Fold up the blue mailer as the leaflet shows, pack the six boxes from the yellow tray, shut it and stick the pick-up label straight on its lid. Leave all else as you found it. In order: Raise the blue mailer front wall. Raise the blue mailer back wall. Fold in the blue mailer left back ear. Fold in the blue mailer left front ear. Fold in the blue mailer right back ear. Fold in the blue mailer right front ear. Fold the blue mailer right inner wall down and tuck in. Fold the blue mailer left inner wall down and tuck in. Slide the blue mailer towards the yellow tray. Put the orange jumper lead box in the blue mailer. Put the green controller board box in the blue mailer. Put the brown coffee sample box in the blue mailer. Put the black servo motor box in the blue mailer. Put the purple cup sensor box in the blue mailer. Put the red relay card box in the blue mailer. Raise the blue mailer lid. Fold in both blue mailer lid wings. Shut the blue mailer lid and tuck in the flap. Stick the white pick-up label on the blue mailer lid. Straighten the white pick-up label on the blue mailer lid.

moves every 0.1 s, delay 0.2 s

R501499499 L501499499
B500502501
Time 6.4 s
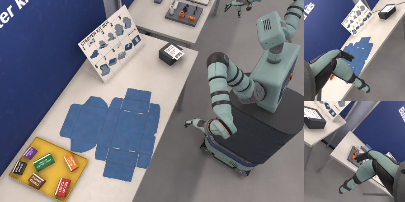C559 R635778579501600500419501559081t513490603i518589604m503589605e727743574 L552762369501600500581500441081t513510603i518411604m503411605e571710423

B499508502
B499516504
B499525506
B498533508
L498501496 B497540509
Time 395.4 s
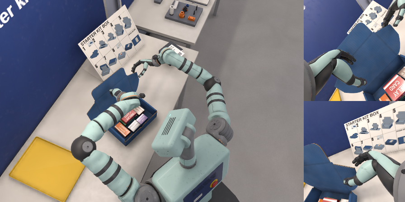C559 R481782464440548436440525576050t513508605i518571605m504571605e584784445 L458773419488598515564520426058t513496604i518426605m503426605e437723333

R485499483502499498500 L484471506503502503500
R486498485 L483481509502501502500
R490499488501500499500 L485490510
R494498492 L489496509
R497498495 L495499504501500500500
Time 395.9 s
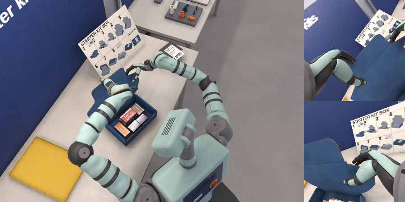C559 R471782456442551437440525576050t513508605i518571605m504571605e577783446 L449757423484596520560526424058t513496604i518426605m503426605e436721329

hold
hold
hold
hold
hold
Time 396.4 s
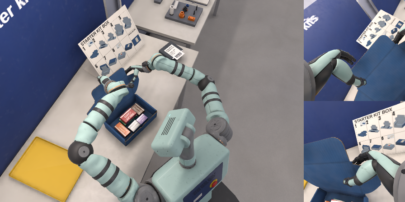C559 R470782454442552437440525576050t513508605i518571605m504571605e576782446 L447756425484596521560527424058t513496604i518426605m503426605e435723330

L500499500
R501499500
hold
hold
hold
R500498498t500505500i500495500m500495500 L498499500
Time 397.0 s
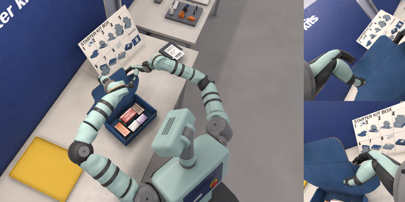C559 R470783455442552437440525576050t513508605i518571605m504571605e576782446 L446756426483596521560527424058t513496604i518426605m503426605e435723330

L495501503
Rt500505500i500495500m500495500 L493503506
Rt500504500i500495500m500495500 L492505506
Rt500504500i500495500m500495500 L494508503
Rt500504500i500495500m500495500 L498511500
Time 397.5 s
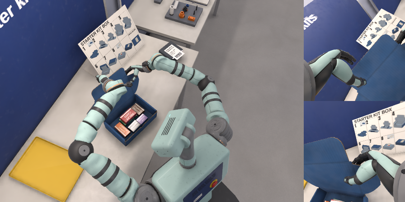C559 R470783454442552437440525576041t513512605i518566605m504566605e576782446 L444758428484596521560527425058t513496604i518426605m503426605e435724332

Rt500504500i500495500m500495500 L502513498
Rt500504500i500495500m500494500 L504513496
Rt500505500i500495500m500495500 L506508493
Rt500505500i500495500m500494500 L509503490
Rt500505500i500495500m500494500 L511500489
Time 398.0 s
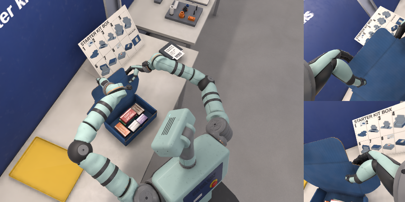C559 R470783454442552437440525576028t513518605i518558605m504558606e576782446 L444765428483596521560527424058t513496604i518426605m503426605e434727332

Rt500505500i500495500m500494500 L512498488
Rt500503500i500495500m500494500 L513499488i500501501
Rt500500499i500495500m500494500 L512501489
Ri500495500m500494500 L512503489
Rt500502499i500494500m500494499 L512506489i501505501
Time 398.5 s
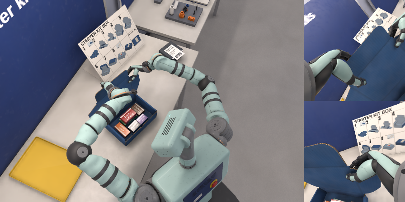C559 R470782454442552437440525576017t513520605i518551605m504549606e576782446 L450765422483596522560528425059t513496604i517423605m503426605e434725330

Ri500494500 L511508490
Rm500499500 L510509490i500505500
Rt501508499i500498499m500499500 L509512491i500505500
Rt501513498i500497498m500498499 L507515493
Rt502516497i500496497m500497498 L505517495
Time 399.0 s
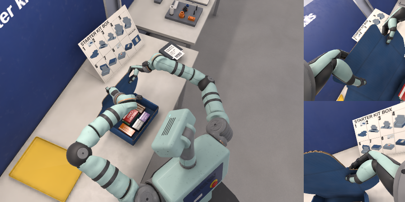C559 R470782454442552437440525576014t512516605i518543606m504543605e576782445 L456769417483596522560528425058t513496604i518425605m503426605e434723329

L503516496
Rt501511498i500496499m500496499 L502514497e500503504
Rm500495498 L501516497
Rm501493497 L498518499i500499500
Ri499497499m501490495 L495519500
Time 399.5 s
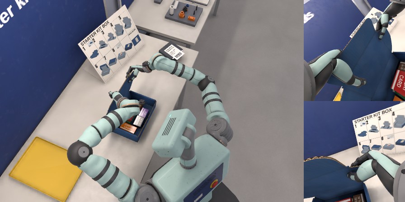C559 R470782454442552437440525576003t512526604i518538603m503544606e576782445 L459775415483596522560528425056t513496604i518429606m503426605e434724330

Li500499500
Rm500489495
L495514501
Li501505500
Rt504507498 Li501506500
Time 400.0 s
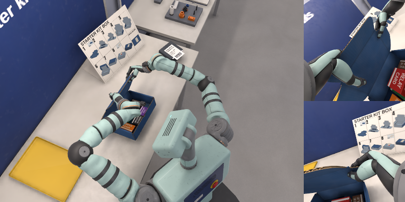C559 R469783454442552437440525576002t511527604i517538603m503545607e575783445 L458778415482596523559529425059t513496604i517422605m503426605e434725331

Rm502489494 Li501506500
Li501507501
hold
Rt507512497i500496498m498490494 Li500508501
Rt508518494i499492496m498488493 L499505499
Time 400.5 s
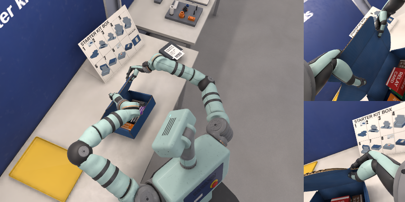C559 R470783454442552437440525576000t509527604i517537603m506542606e576783445 L458778415482596523560529425059t513496604i518423605m503426605e434725330

L500503499i500508500
Rt509519493i499492496m498486492 L500501498i500508500
Ri498495498m501487493 L501500498i500508500
Rt511521492 L501499498
R500500500m501489493 L501499498
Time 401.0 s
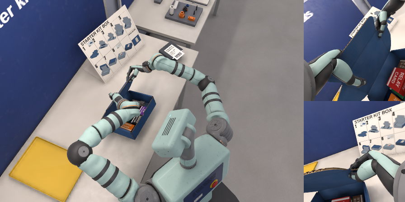C559 R470782454442552437439524576000t508526604i517534602m503541606e576782445 L458777415483596522560528425058t513496604i518425605m503426605e434725330

R501501499 L502499497500500500500i500507500
R503501497501500500500 L503499496501500501500
R504501496501500502500t512522492 L505499495501500502500
R505501496501500502500 L506499494501500502500i500504500
R505501496502500502500m501488492 L507498494502500502500
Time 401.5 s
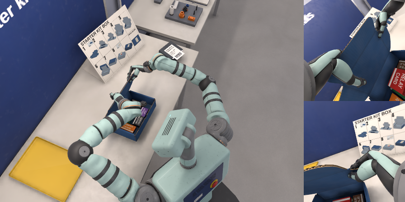C559 R471781454441551437439523576000t509526604i517534602m504540606e577782446 L460776414481596522559529425056t513496604i518428605m503426605e435723330

R506502496502501502500 L508498493502500503500i500502500
R506502495502500502500 L509497492502500503500i500501500
R507502494502500503500t513522491m501489493 L511496492502500503500
R508501494502500503500 L511496493502500504500i499500500
R507501494502500502500m502487492 L510496493502500504500i500499500
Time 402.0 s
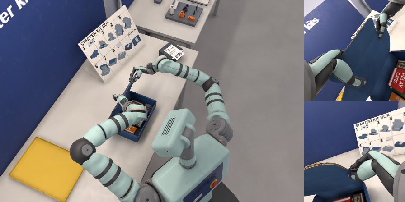C559 R474781452439550439438517576000t509526604i517534602m503541606e582785445 L464775411476594525558534426056t513496604i518429605m503426605e438720330

R507500494501500502500t513521492i499494497m501485491 L509497493502500503500i500499500
R507499494501500503500 L510498494502501503500i500499500
R506499495501501503500m501487492 L509499495502500503500i500499500
R506500496501501502500 L508500495502500503500
R506500495501500502500t514521492i501495497m502486491 L507501495501500503500i500499500
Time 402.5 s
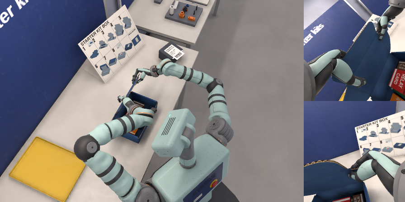C559 R478782450436548440437511577000t510527604i516535603m503542606e588787444 L469774408471591528555540427057t513496604i518428605m503426605e442717332

R506500495502500502500 L507501495501500502500i500499500
R506500496501500502500 L506501495501500502500
R505500497501500501500 L505501495501500502500i500499500
R504500497501500501500 L504501496501500502500
Ri501495498m502488492 L503500497
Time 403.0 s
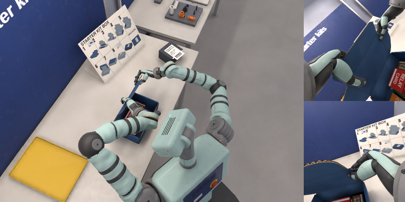C559 R481783448433547442437505577000t510526604i515535602m503541606e593789443 L473775406466589531553545428058t513496604i518426605m503426605e446714334

R501500498
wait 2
Rt511518494m502489494
Rt505508498i500498499m501495497 Li501501500
Rt500499500i500501500m501500500
Ri500502500m501501500
Rt501499500i500502500m500502500
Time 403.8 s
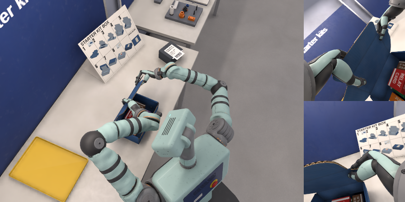C559 R482783447433546442436504577000t509526604i516535603m502542606e594790443 L474775405465588531553546429058t513496604i518425605m503426605e448713335

Rt501498500i500503501m499503500
Rt502496500i499506501m499505500
Rt503494500i500513502m500514500 Li499501500
Rt503496500i501513501m501510499
Rt502500500i501511501m501506499
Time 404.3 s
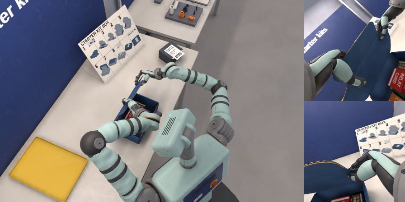C559 R482783447433547442437505577007t509523604i516539603m502545606e594790443 L474775406465588531553546428058t513496604i518426605m503426605e448713335

Rt501504500i501506501m501500499
Rt501505500i501503501
Rt500504500
Rt500503500 Li500500501
Rt500504500
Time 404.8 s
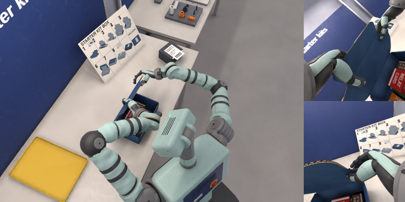C559 R482783447433547442437505577019t512522604i517553605m503554605e594790443 L474775406465588531553546428057t513496604i517426605m503426605e448713334

Rt501504500
hold
Rt501504500 B500499501
R499498499500501500500 Li501501499
L499499499 B499497502
Rt501504499 L498499499501501500500 B499496503
